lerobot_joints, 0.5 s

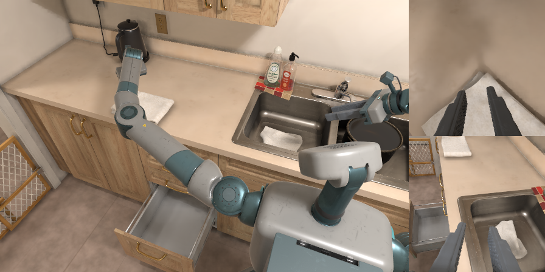R joints 132 43 -92 128 -67 44 22, 446 16 1207, 26 72 -64, 94 -34 0, 36. L joints 118 75 -110 52 73 -73 29, 567 928 1013, 29 45 -84, 79 -61 -5, 32. Torso joints 603. Camera -374 130 1834, 65 28 -71, 38 -93 -2
{"right_j1.pos": 131.8, "right_j2.pos": 42.6, "right_j3.pos": -92.2, "right_j4.pos": 128.0, "right_j5.pos": -66.8, "right_j6.pos": 43.7, "right_j7.pos": 22.2, "right_grip.pos": 28, "left_j1.pos": 117.9, "left_j2.pos": 75.2, "left_j3.pos": -109.6, "left_j4.pos": 52.5, "left_j5.pos": 72.8, "left_j6.pos": -72.7, "left_j7.pos": 28.8, "left_grip.pos": 25, "t1.pos": 603.1}

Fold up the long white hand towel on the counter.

{"right_j1.pos": 131.8, "right_j2.pos": 42.6, "right_j3.pos": -92.2, "right_j4.pos": 128.0, "right_j5.pos": -66.8, "right_j6.pos": 43.7, "right_j7.pos": 22.2, "right_grip.pos": 28, "left_j1.pos": 110.3, "left_j2.pos": 66.7, "left_j3.pos": -110.8, "left_j4.pos": 45.1, "left_j5.pos": 67.4, "left_j6.pos": -72.3, "left_j7.pos": 55.5, "left_grip.pos": 25, "t1.pos": 603.0}
